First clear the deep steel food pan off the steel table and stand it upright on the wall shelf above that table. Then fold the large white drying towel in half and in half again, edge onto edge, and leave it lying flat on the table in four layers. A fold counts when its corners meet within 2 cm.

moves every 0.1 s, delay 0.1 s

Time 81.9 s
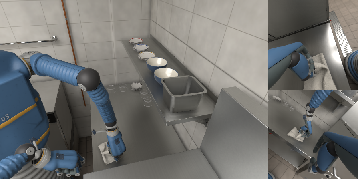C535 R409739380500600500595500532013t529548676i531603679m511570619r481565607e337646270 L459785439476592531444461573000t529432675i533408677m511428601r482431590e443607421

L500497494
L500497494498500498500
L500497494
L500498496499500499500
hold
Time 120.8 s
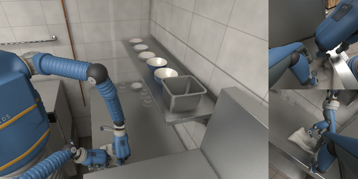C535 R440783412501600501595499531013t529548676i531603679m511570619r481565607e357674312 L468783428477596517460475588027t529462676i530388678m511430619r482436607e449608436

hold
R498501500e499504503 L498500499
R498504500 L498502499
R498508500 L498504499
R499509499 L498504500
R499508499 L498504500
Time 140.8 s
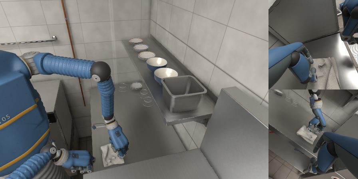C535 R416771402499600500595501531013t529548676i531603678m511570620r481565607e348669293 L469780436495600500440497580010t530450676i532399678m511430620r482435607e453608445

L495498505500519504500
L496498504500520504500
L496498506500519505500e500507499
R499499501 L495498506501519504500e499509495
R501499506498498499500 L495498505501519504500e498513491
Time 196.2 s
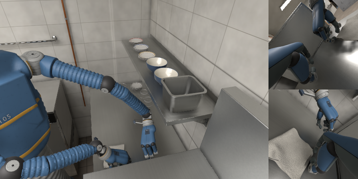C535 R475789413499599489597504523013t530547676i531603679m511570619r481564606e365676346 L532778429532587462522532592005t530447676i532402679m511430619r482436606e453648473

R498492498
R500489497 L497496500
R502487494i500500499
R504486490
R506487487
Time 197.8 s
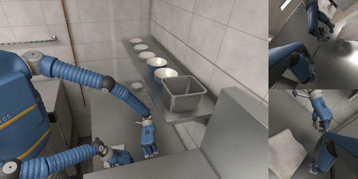C535 R478783407499599489597504523013t530547676i531603678m511570619r481564606e367672342 L532778429532587462522532592005t530447676i532402679m511430619r482436606e453648472

R495505503
R492512506
R491516507
R492512506
R494506503
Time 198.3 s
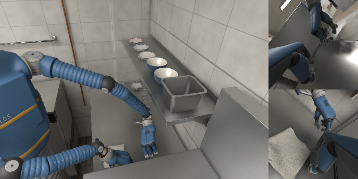C535 R477788409498599489597504523013t530547676i531603678m511570619r481564606e366674346 L532778429532587462522532592005t530447676i532402679m511430619r482436606e453648472

R494502503
R494500504
R494499505
R493498505
R493498505i500500501
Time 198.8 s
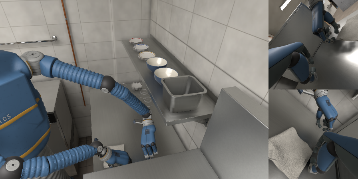C535 R475789411499599489597504523013t530547676i531603678m511570619r481564606e365675346 L532778429532587462522532592005t530447676i532402679m511430619r482436606e453648472

R493498505e498504512
R494497504
R494497504
R494497503
R495498502
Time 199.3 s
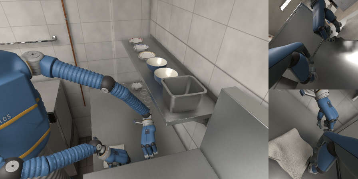C535 R473789414499599489597504523013t530547676i531603679m511570619r481564606e364677346 L532778429532587462522532592005t530447676i532402679m511430619r482436606e453648473

hold
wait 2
R498497500
R498496499i500499499
R498495499
R500494497
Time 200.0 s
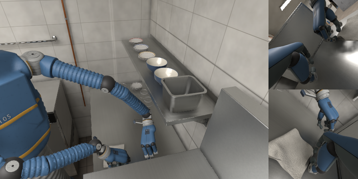C535 R473789414499599489597504523013t530547676i531603678m511570619r481564606e365676346 L532778429532587462522532592005t530447676i532402679m511430619r482436606e453648472

R501492495
R504490492
R505487489
R508486486
R508486485
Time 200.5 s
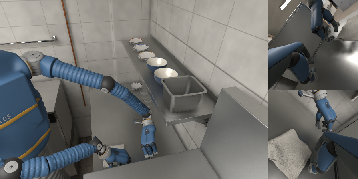C535 R475785411499599489597504523013t530547676i531602678m511570619r481564606e366674343 L532778429532587462522532592005t530447676i532402679m511430619r482436606e453648472

R506490490
R501494495
hold
R497498500
hold
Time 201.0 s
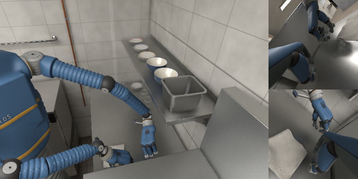C535 R478783407499599489597504523013t530547676i531602678m511570619r481564606e367672341 L532778429532587462522532592005t530447676i532402679m511430619r482436606e453648473

R497497500t500496500i500505500 L496496501t500503500i500498500
R495491498t499489503i497513506 L492493505t500511500i499489499
R491482497t499487512i495520521e500497493 L486488510t499516504i496482507
R486471494t499479521e500494481 L477481518t499517514i495481519
R481463493t499484517i499507510e500490474 L470475523t499516520i496490518
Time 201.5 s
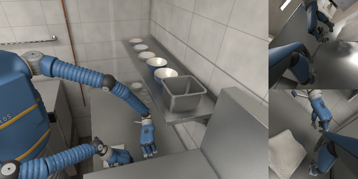C535 R477779407499599489597503523034t529535684i527621694m511570619r481564606e366671335 L529776432532587462522532592025t529460679i530388684m511430619r482436606e455640473

R476457491t499489509i500505503e500486468 L463471528t501510515
R471455490t498497502i500504501e499484467 L460469530t499505507i499496503
R466455490t501499500e498483467 L458469533t498503502
R463457490t501500499e497483469 L458469533t499502501i500496501
R461460490t499500500e496484470 L457470533t500501500
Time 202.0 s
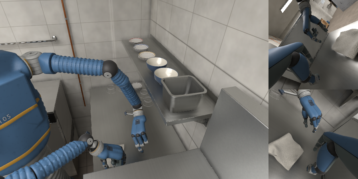C535 R465759403502599490597501523051t528522698i527627700m511570619r481564606e363665315 L512763445534586463521531593044t527473698i526377699m511430619r482436606e458616478

R460462489e496484473 L458470532t499500500
R460464489e496484476 L459471531
R462465490e496484478 L461473529
R467469491e497485483 L465477526
R473474492e499486487 L470480522
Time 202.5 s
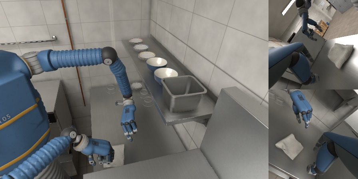C535 R447742398502599490597501523051t526522698i527628700m511570619r481564606e358660300 L493750460534586463521531593045t526474698i527376700m511430619r482436606e457601486

R479480494e501489493 L478484517
R484486496 L484489512
R490491497 L491494507
L495496502
hold
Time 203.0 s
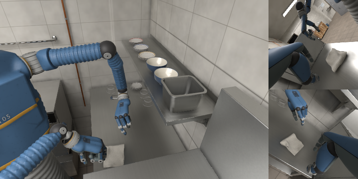C535 R439735396500599489597503523051t526522698i527628700m511570619r481564606e357657296 L485745466533587462521532592045t526474698i527376700m511430619r482436606e456597488

hold
hold
L498498500
hold
hold
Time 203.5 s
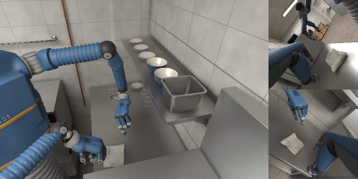C535 R439735396499599489597504523051t526522698i527628700m511570619r481564606e358656296 L485745466532587462522532592045t526474698i527376700m511430619r482436606e456597488

hold
hold
hold
hold
hold
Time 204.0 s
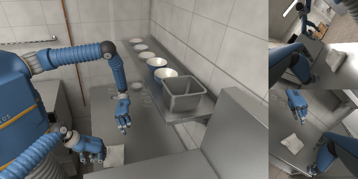C535 R439735396499599489597504523051t526522698i527628700m511570619r481564606e358656296 L485745466532587462522532592045t526474698i527376700m511430619r482436606e456597488

done
